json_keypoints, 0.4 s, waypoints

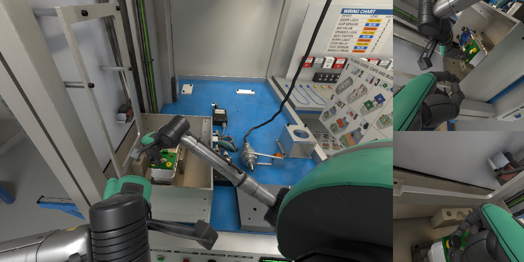R 525 -193 982, 9 -1 -100, 98 15 9, 9, tips 15 29 124, 16 62 126, 6 44 73, -10 41 65, -22 39 59. L 319 -62 1073, 26 25 -93, -83 55 -9, 0, tips 33 -78 95, 29 -110 121, 5 -40 64, -10 -37 59, -22 -38 54. Base. Head -36 36. Camera 83 -51 1437, 65 -47 -60, -58 -81 2
{"right": {"points": [513.7, -191.7, 1101.4, 510.8, -195.1, 980.6, 539.2, -190.8, 983.2], "thumb": [14.8, 29.2, 124.2], "index": [15.6, 62.3, 125.5], "middle": [6.0, 43.8, 72.9], "ring": [-9.8, 40.7, 64.9], "little": [-21.6, 39.4, 58.6]}, "left": {"points": [287.6, -91.9, 1184.5, 310.7, -56.9, 1071.7, 327.4, -67.9, 1073.4], "thumb": [32.6, -77.6, 94.6], "index": [28.7, -109.6, 121.3], "middle": [5.4, -40.3, 64.3], "ring": [-9.7, -37.4, 58.9], "little": [-22.2, -37.8, 54.0]}, "base": [0.0, 0.0, 0.000], "head": [-0.621, 0.620]}

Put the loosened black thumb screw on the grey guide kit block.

{"right": {"points": [516.3, -198.2, 1102.0, 518.9, -200.3, 981.6, 532.8, -186.0, 983.4], "thumb": [16.7, 46.4, 119.3], "index": [17.4, 47.3, 120.0], "middle": [6.0, 43.9, 68.8], "ring": [-9.8, 40.7, 60.3], "little": [-20.0, 39.4, 54.9]}, "left": {"points": [287.6, -92.1, 1184.5, 310.7, -57.1, 1071.7, 327.4, -68.0, 1073.4], "thumb": [32.8, -77.9, 95.0], "index": [29.3, -109.0, 121.3], "middle": [5.4, -40.3, 64.2], "ring": [-9.5, -37.6, 59.6], "little": [-22.1, -37.8, 54.0]}, "base": [0.0, 0.1, 0.000]}
